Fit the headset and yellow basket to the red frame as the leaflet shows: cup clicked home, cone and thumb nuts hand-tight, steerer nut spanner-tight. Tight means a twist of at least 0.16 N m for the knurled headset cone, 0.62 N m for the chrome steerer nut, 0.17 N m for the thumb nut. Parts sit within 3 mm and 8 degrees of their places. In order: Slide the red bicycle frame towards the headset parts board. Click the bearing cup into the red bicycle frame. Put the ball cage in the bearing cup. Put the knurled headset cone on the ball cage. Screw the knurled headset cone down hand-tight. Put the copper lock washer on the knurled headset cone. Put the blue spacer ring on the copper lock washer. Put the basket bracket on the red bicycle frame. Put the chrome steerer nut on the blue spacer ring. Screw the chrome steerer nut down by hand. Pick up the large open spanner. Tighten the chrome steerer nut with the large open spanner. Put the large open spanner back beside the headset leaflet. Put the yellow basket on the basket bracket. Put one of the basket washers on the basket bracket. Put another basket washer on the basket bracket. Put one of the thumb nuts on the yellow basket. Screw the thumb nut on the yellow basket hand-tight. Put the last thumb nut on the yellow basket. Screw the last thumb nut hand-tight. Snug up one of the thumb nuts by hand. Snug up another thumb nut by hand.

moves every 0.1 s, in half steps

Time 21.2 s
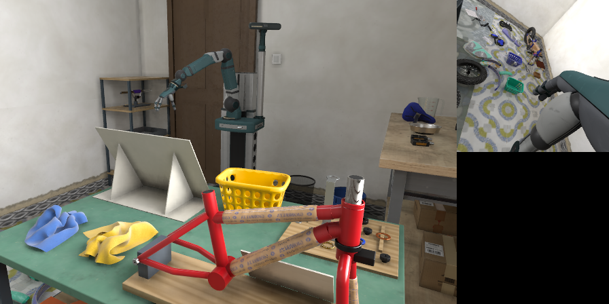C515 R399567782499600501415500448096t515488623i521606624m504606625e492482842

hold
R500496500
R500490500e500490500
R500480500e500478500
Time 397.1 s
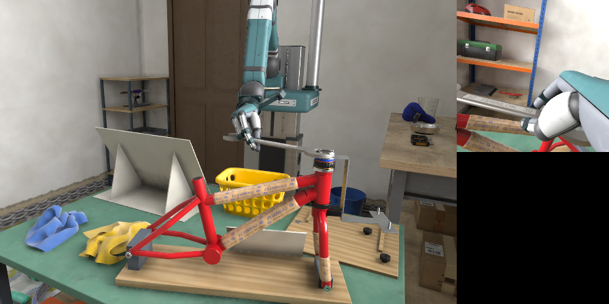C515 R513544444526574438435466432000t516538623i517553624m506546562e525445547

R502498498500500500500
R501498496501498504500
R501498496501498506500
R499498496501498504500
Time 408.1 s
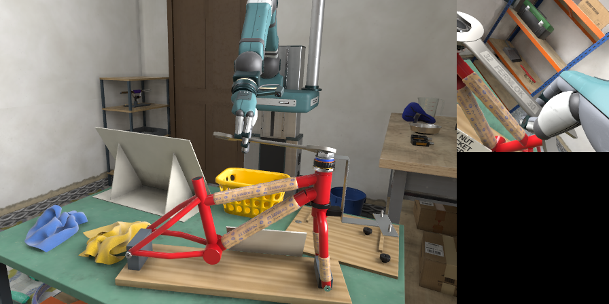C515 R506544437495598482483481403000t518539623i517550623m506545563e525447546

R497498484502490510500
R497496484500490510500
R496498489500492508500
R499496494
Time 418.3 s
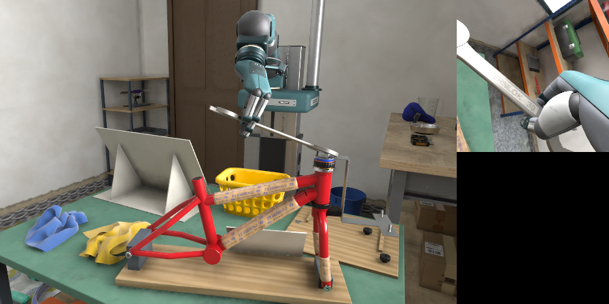C515 R505529413473596494519499402000t515540623i517552624m506545562e525479531

hold
hold
hold
R498508500t502512496i501493497
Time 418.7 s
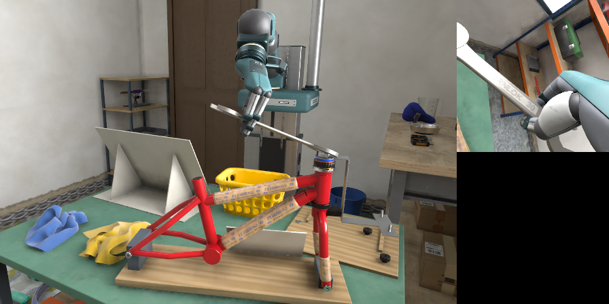C515 R505528413473596494519499402000t516539623i517552624m506545562e525478532

R496518499t502511497i501493498
R493526497i501494498
R493526497498500500500t502510497
R496526499
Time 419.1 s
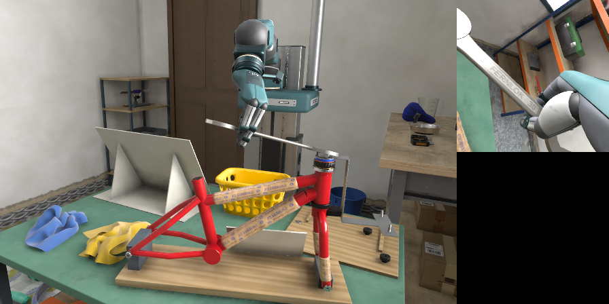C515 R504534413472596494519499402000t516540623i517554625m506545563e524482531

R496524501t502509497
R496526499
R498528498
R498528500498500500500
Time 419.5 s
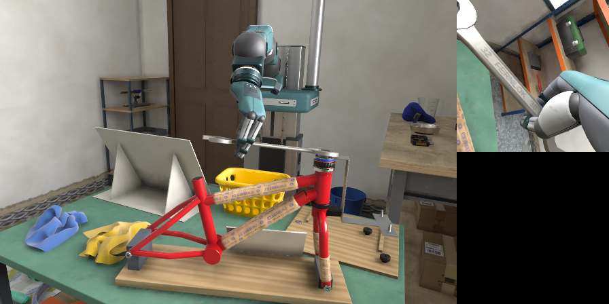C515 R503540412472596494518499402000t516540623i517554625m506545563e524484531

R498526500
R498524500
R500524500498500500500
R500514500
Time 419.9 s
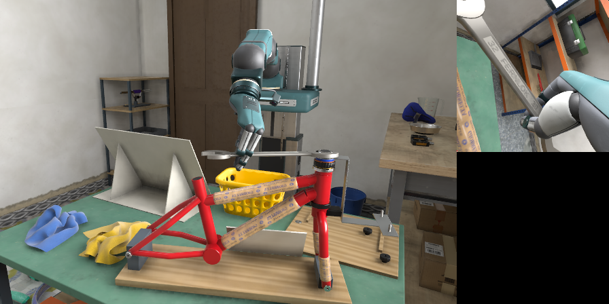C515 R502546412472596493518498402000t516540623i517554625m506545563e524485531

hold
hold
Rt501508498
hold
hold
R500496500
hold
R500498500
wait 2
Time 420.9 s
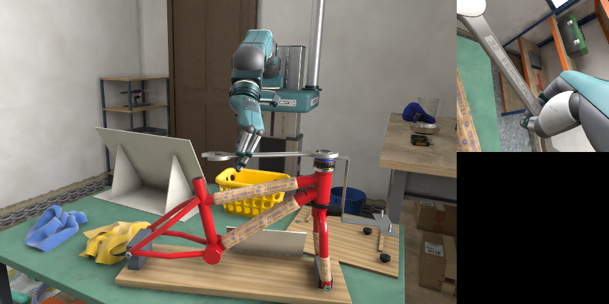C515 R502546412472596493518498402000t516540623i517554625m506545563e524485531

R500498502499504496500t501512495i502488495
R499498506501506494500t501513495i502486495
R500498510503508493500
R501496512505508493500i502488495
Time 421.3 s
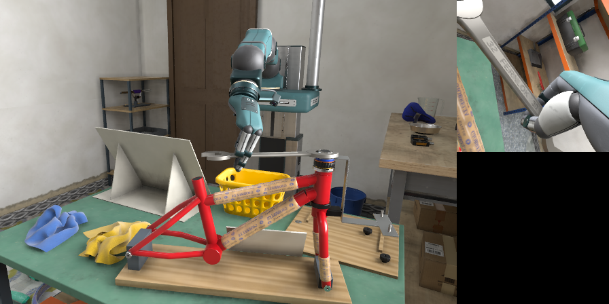C515 R502546413474597495515499401000t516541623i516554625m506545563e524484531

R499496513503508493500
R498498511503508493500
R501500512503508493500
R501500512501508494500
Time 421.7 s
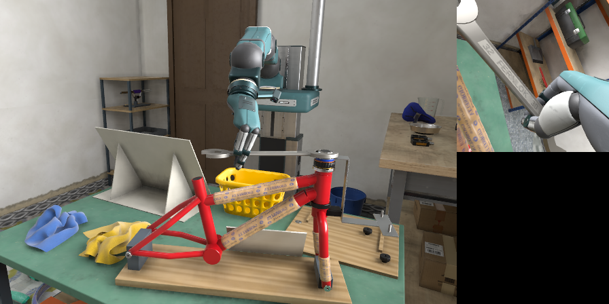C515 R502546416479598499509501400000t516542622i517554624m506545563e523482531

R501498512501508494500
R501496512501510494500
R501498512500510492500
R501498512501510494500
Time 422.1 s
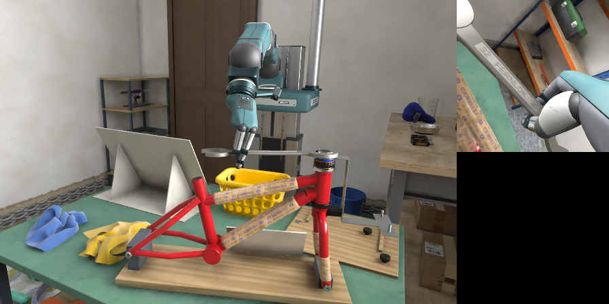C515 R502546418484599501503501400000t515542622i517554624m506545563e523478532

R499498515501508494500
R499498515501508494500
R501498514501508494500
R501500516501510494500
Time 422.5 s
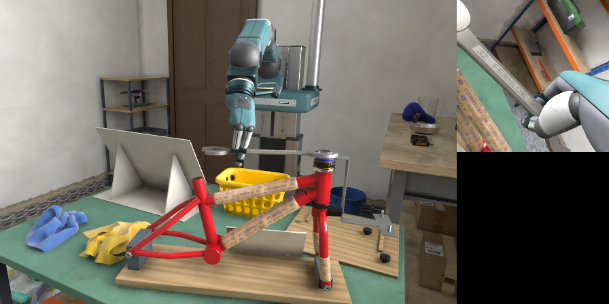C515 R503546420488599503497502400000t515542622i517554624m506545563e523474533

R501498516498510492500
R501496516499510494500
R502498518501508494500
R501498516501508494500
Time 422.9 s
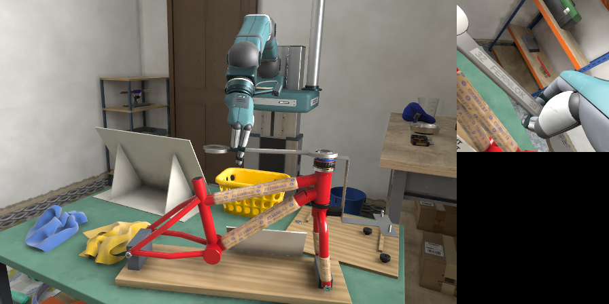C515 R503546423492600503491502400000t515542622i517554624m506545563e523470534

R501500516498510492500
R504498518498510492500
R504498518501510494500
R504498518501508494500
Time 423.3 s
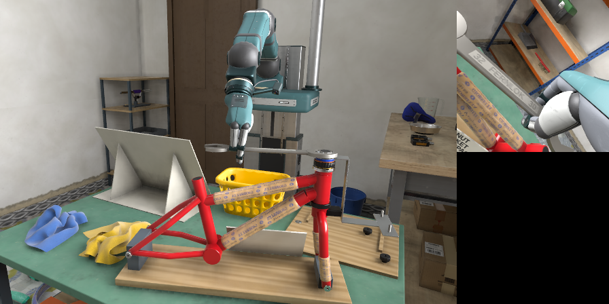C515 R503546426497600503484503401000t515542622i517554624m506545563e523466536

R503498516499508494500
R504498518498510492500
R504498518498510492500
R504500518500510492500
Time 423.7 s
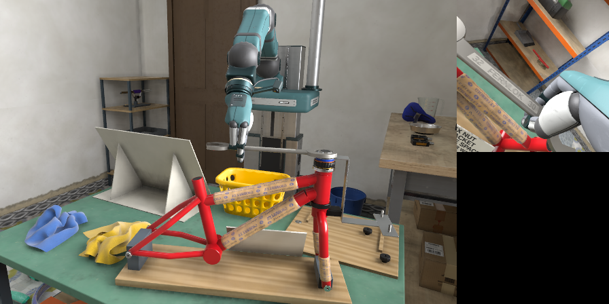C515 R504546429501600503479503402000t515542623i517554624m506545562e523462538

R503498516499510494500
R505498515499508494500
hold
R503498505
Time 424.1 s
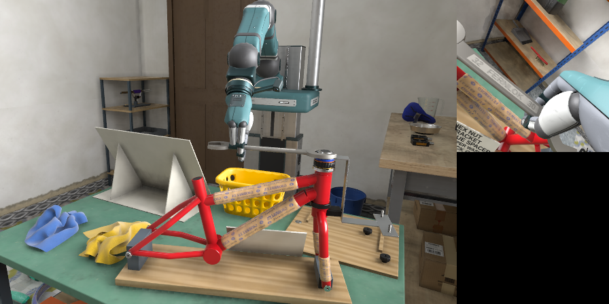C515 R505546431505600502474504404000t515542623i516554624m506545562e523459539

R503498504500502498500
hold
hold
R504498507499504496500
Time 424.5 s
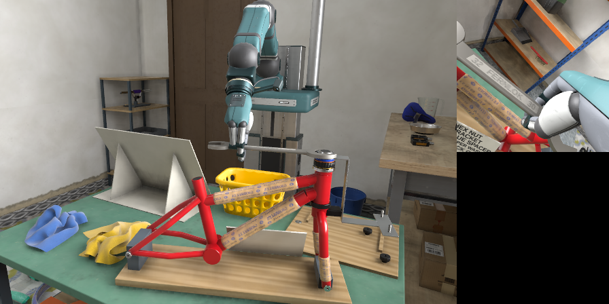C515 R505546431505600502473504404000t515541623i516554624m506545562e523459539

R504498511497506495500
R505496515497508495500
R507496515497508495500
R507498515499508494500
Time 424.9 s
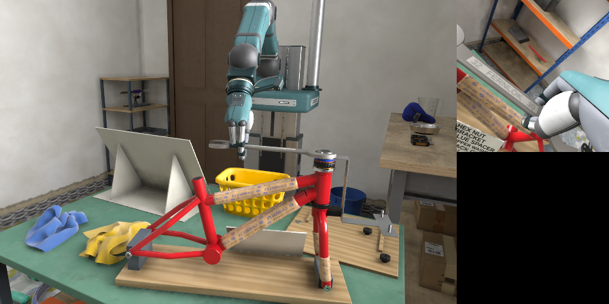C515 R505546433508600501469503405000t515541623i516554624m506545562e523456540

R507498515499508494500
R507498515498508492500t503511496i503486495
R508500517496508493500
R507498515496508493500
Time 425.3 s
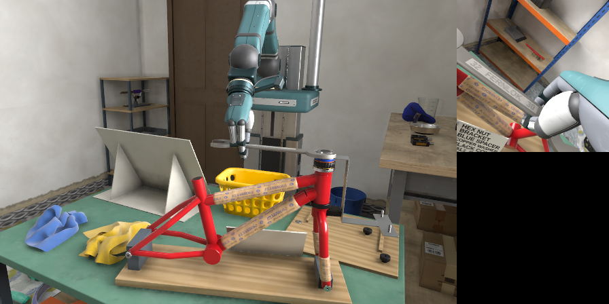C515 R506547435512599499464503407000t516541623i518554625m506545562e523454542

R509498514499508494500
R511498514498508492500
R511498514498508492500
R511498514498508492500
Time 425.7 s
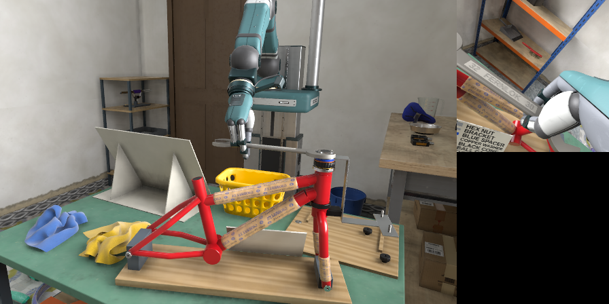C515 R507547438516599497459504409000t516541623i519554625m506545562e524451543

R511496514499508494500
R511496514497508495500
R511498514497508495500
R511498514497508495500
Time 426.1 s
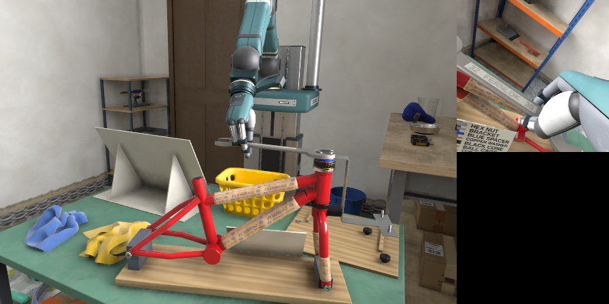C515 R508547440519598495455504411000t516541623i519554625m506545562e524449544

R511496512499508494500
hold
hold
hold
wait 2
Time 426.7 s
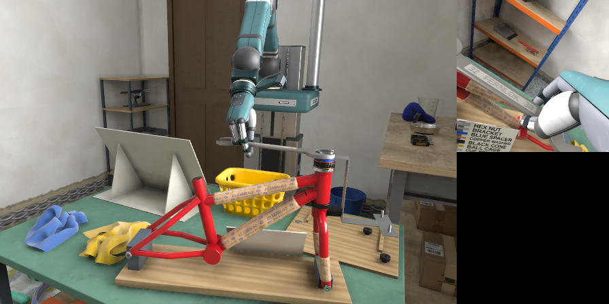C515 R509547441521598494452505412000t516540623i519554625m506545562e524448545

R510498510497504496500t503511496i500485493
R513498516495506495500
R514496518493506495500
R514496518495506495500
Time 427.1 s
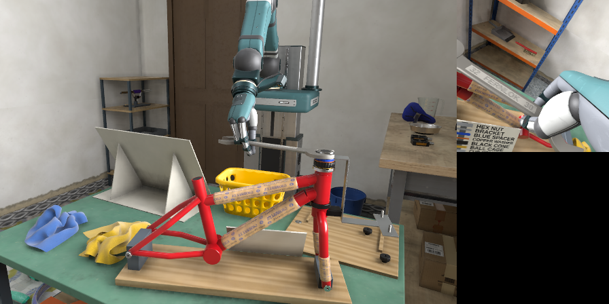C515 R510546443523597491450503414000t517540623i517553624m506545562e525446546

R513498516495506495500
R515498515495506495500
R516496517496506493500
R516496517496506493500
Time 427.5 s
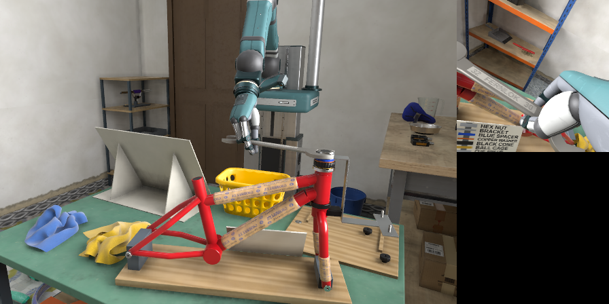C515 R512546445525596487446503416000t517540623i517554624m506545562e525444548

R515498515496506493500
R515498515497506495500
hold
hold
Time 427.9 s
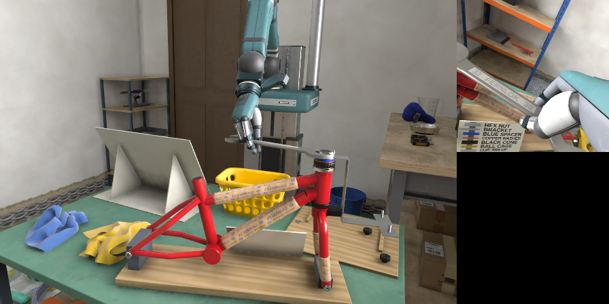C515 R513547447527595485444503418000t517540623i516554624m506545561e526442549

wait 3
R504498499t501512496i503486495
R499498494
R496496493
R496496491500500500500
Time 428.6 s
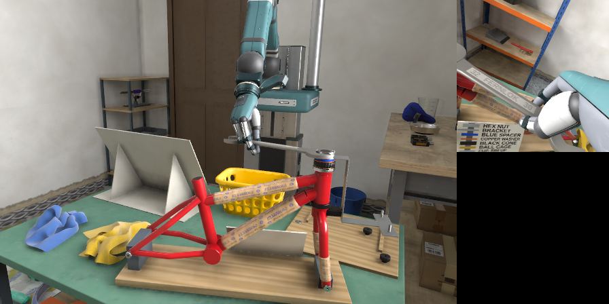C515 R512547446527595485443503418000t517539624i519554624m506545562e525443549

hold
R504496497
hold
hold
hold
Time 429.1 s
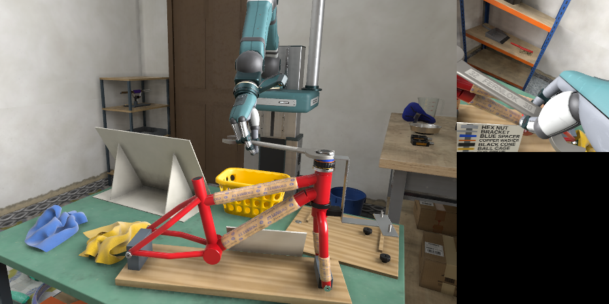C515 R512547445527595485443503418000t517539624i519554624m506545562e525444548

hold
hold
R506496499
hold
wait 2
